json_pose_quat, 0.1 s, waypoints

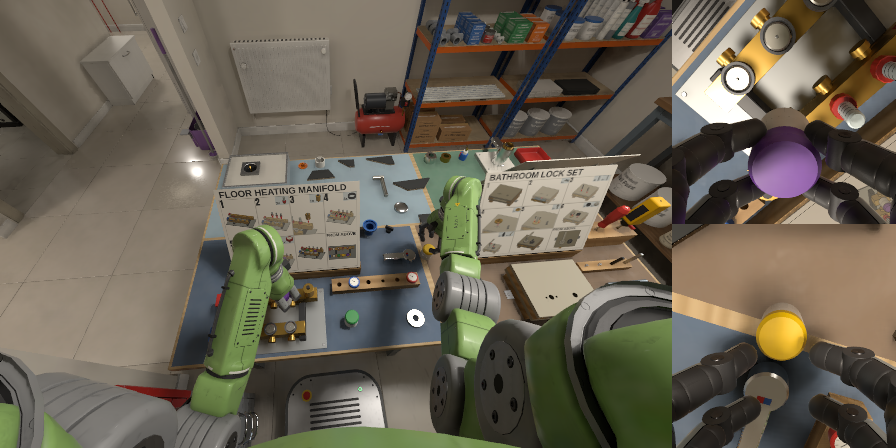R 518 -381 106, 0 1 -100, -95 -32 0, 30, tips 19 -23 147, 18 23 146, -18 23 147, -18 -23 147. L 352 114 186, 1 0 -100, 73 68 1, 21, tips 18 19 145, 18 -18 145, -18 -17 145, -18 18 145. Base. Head -6 54. Camera 105 -9 842, 58 -6 -81, -10 -100 0
{"right": {"position": [0.518, -0.381, 0.106], "rotation": [0.002, -0.812, 0.583, 0.002], "gripper": 0.030, "thumb": [0.019, -0.023, 0.147], "index": [0.018, 0.023, 0.146], "middle": [-0.018, 0.023, 0.147], "ring": [-0.018, -0.023, 0.147]}, "left": {"position": [0.352, 0.114, 0.186], "rotation": [0.002, 0.399, 0.917, 0.003], "gripper": 0.021, "thumb": [0.018, 0.019, 0.145], "index": [0.018, -0.018, 0.145], "middle": [-0.018, -0.017, 0.145], "ring": [-0.018, 0.018, 0.145]}, "base": [0.000, 0.000, 0.000], "head": [-0.100, 0.950]}

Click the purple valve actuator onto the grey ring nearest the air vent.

{"right": {"position": [0.525, -0.394, 0.106], "rotation": [0.001, -0.814, 0.580, -0.003], "gripper": 0.031, "index": [0.018, 0.024, 0.146], "ring": [-0.018, -0.024, 0.146]}, "left": {"position": [0.308, 0.089, 0.181], "rotation": [-0.002, 0.391, 0.920, -0.002], "gripper": 0.006, "thumb": [0.016, 0.001, 0.137], "index": [0.027, 0.007, 0.134], "middle": [-0.009, 0.006, 0.134], "ring": [-0.009, -0.006, 0.134]}, "head": [-0.091, 0.946]}
